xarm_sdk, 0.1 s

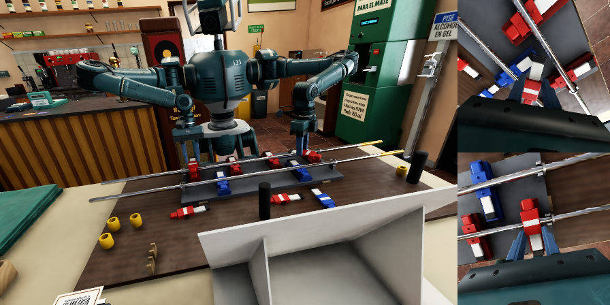R 329 -175 87, 28 0 -96, 1 -100 0, 33. L 407 226 99, 1 2 -100, -64 77 1, 33. Base. Camera 1054 -136 438, -90 13 -43, 17 98 -7
right.set_servo_cartesian([329.4, -175.0, 87.3, 179.8, -16.0, 0.5])
right.set_gripper_position(253)
left.set_servo_cartesian([407.0, 226.2, 99.0, 179.3, 1.2, -140.2])
left.set_gripper_position(255)
base.move(0.0, 0.0, 0.0)

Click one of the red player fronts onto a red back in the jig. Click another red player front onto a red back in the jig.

right.set_servo_cartesian([329.6, -175.0, 87.7, 179.8, -16.0, 0.5])
right.set_gripper_position(7)
left.set_servo_cartesian([374.8, 188.5, 99.0, 179.6, 0.7, -159.7])
left.set_gripper_position(7)
base.move(-0.1, 0.1, 0.0)
